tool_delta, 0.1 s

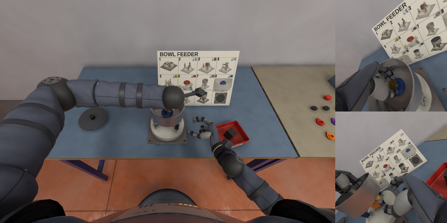R 112 556 312, -83 31 47, 50 1 87, 46, tips 15 17 124, 24 77 126, 6 77 125, -10 40 66, -21 39 59. L -2 514 378, -1 100 0, 28 0 -96, 23, tips 15 -27 125, 24 -66 126, 7 -65 126, -10 -40 66, -21 -39 59. Base. Head 0 55. Camera 680, 0 82 57, 100 0 0

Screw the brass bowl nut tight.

R500500500500500500499t500500500m500500500r500500499l500500500 L500500500500500515485t501494498i500502499m500501499r500500499l500500500 B500500500
